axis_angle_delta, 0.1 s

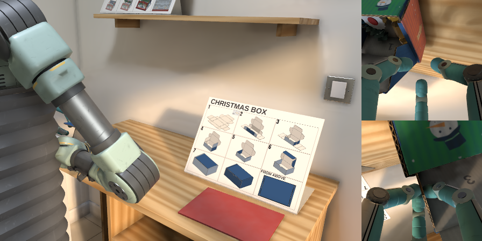R 409 -73 105, 91 21 -35, 11 71 69, 0, tips 0 -9 143, 7 5 143, -7 -1 141. L 395 174 134, 59 -28 -76, -27 82 -51, 30, tips 0 23 146, 20 -11 146, -20 -12 146. Base. Camera -270 -809 540, 79 53 -31, 57 -82 3

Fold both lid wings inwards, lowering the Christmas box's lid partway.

right position: 0.0 -0.1 -0.2; rotation: -0.66 0.66 0.35 0.5; gripper: 0.4; thumb: 0.0 1.4 -0.8; index: -1.5 -1.6 -1.5; middle: 1.7 -0.5 -1.0
left position: 0.7 0.4 2.5; rotation: 0.30 0.95 -0.06 15.6; gripper: 3.5; thumb: 0.0 0.3 0.0; index: 0.2 -0.1 0.0; middle: -0.2 -0.1 0.0
base: 0.0 0.0 0.0
